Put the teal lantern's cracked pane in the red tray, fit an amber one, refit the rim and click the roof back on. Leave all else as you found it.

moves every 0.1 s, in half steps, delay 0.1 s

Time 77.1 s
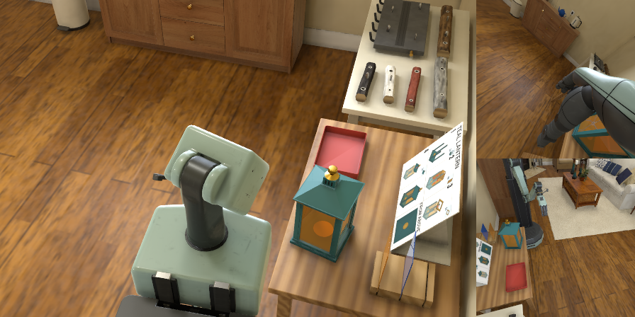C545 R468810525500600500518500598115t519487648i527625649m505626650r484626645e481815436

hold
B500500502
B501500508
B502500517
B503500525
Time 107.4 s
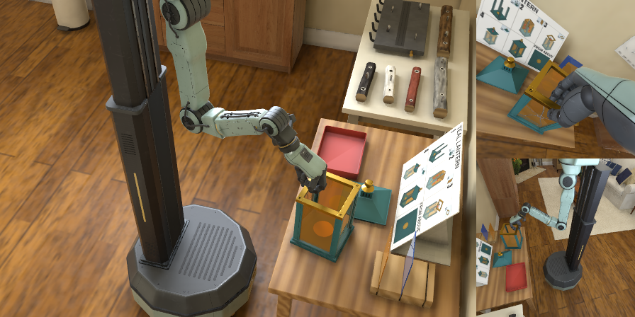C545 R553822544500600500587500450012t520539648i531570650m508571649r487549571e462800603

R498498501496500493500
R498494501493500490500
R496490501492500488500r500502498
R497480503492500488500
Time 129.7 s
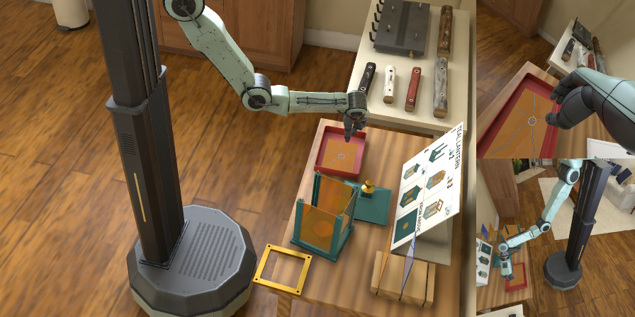C545 R602850632498600494542507591031t520531649i530581650m508580650r487548579e510779604

R528456411499528498500t500504499i500499499m500498499r500500499
R528458411500526500500t500501500i500498500m500499500r500500501
R528456411500526500500t500501500i500499500m500499500
R528456411499528498500t500504499i500498500m500497499r500500499
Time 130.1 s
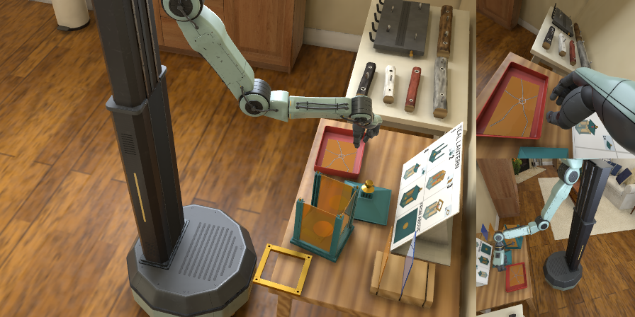C545 R608841615498600495558506581026t520534648i531580649m508578649r487548579e510779599

R526458411499528498500t500501500i500499500m500499500r500500499
R524458410500526500500t500502500m500499500
R521462408500528500500t500505499i499498499m500498499r500500498
R518464405499528498500t500499500i500501500m500501500r500500501
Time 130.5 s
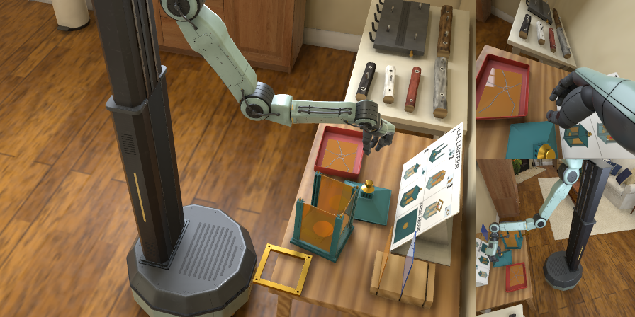C545 R614831592497600496575504566022t520536648i531578650m508576649r487548579e513776590

R514466404499528498500i500500501
R511468403499528498500m500502501
R507472402498530499500
R503474401498530501500
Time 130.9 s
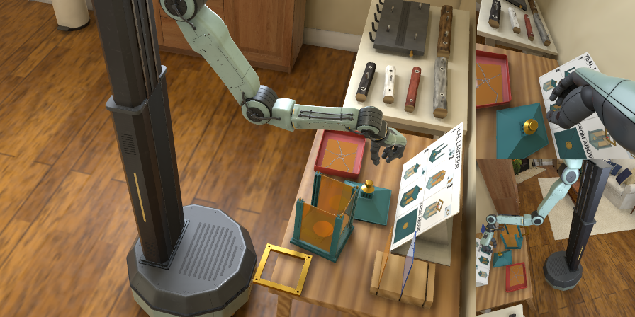C545 R617824574498600497587503550023t520535648i531578650m508577649r487548580e514774585

R501476402499530498500
R498480401499530498500
R493484398499528498500
R491484398499528498500
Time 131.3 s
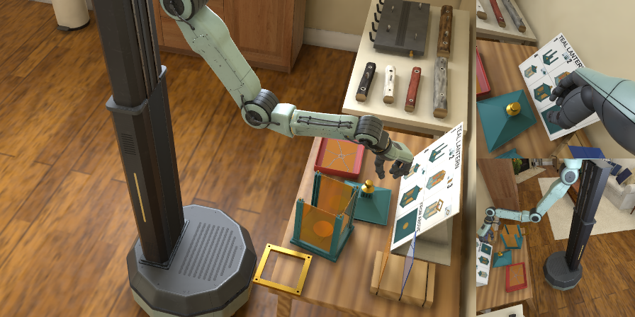C545 R617819552498600498596503528024t520535648i531578650m508578650r487548580e514772577

R489486399499530498500
R487490400499530498500
R486490400499530498500
R486490400499530498500
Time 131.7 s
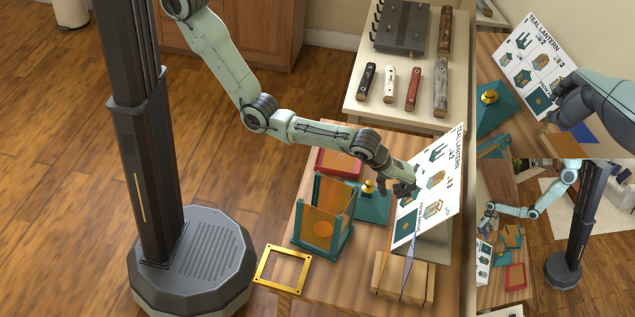C545 R614816526499600499600501503024t520535648i531578650m508578650r487548580e513768567

R483490399500530500500
R486490400500528500500
R486500408498526499500
R487512420498524499500
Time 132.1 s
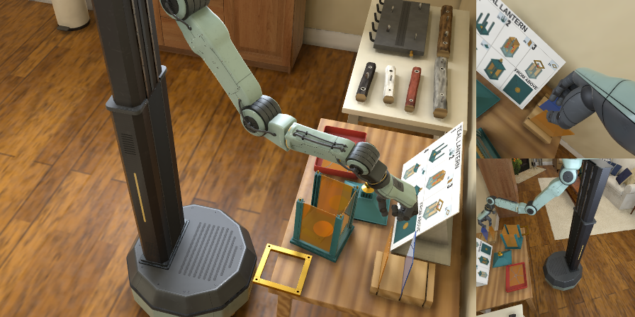C545 R611814507499600500599501484024t520535648i531578650m508578650r487548580e514764560

R492522452498516499500
R497528482
R499520498
hold
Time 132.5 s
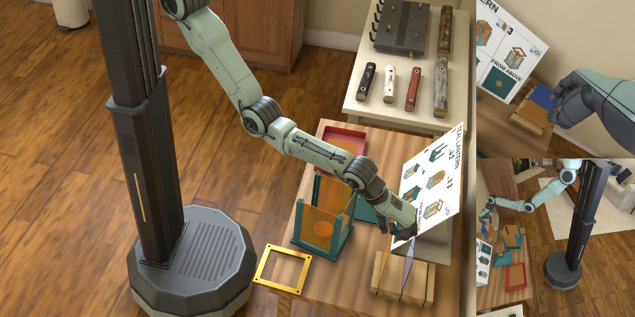C545 R609819495500600500596500472024t520535648i531578650m508578650r487548580e514761556

R501500502500500500500
hold
hold
R502516499
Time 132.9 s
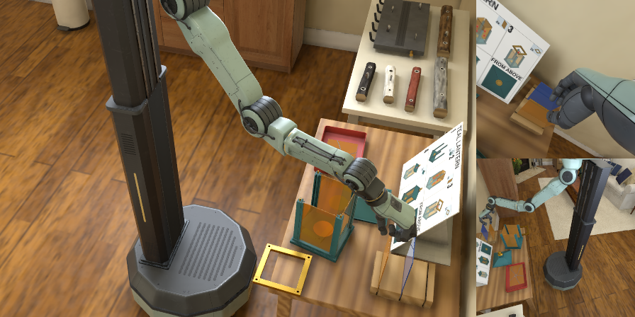C545 R609819495500600500596500472024t520535648i531578650m508578650r487548580e514761556

R503534497500502500500
R501546498
R500550500t500501500i500497499m500498500
R498544501t500504500i500494499m500495500
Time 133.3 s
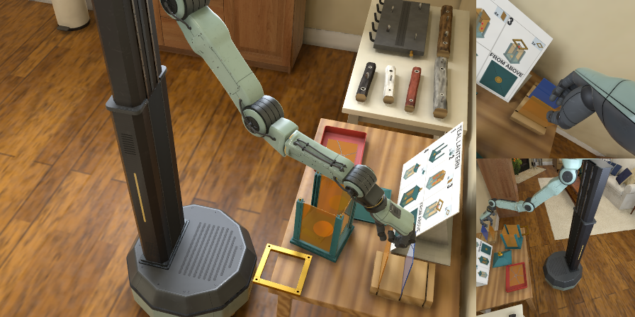C545 R609827494500600500596500471024t520535648i531577650m508578650r487548580e515760555

R500532500i500495500
R500518500t500503500i500496500m500495500
Rt499503500i500496500m500495500
R500502500i500495500m500495500
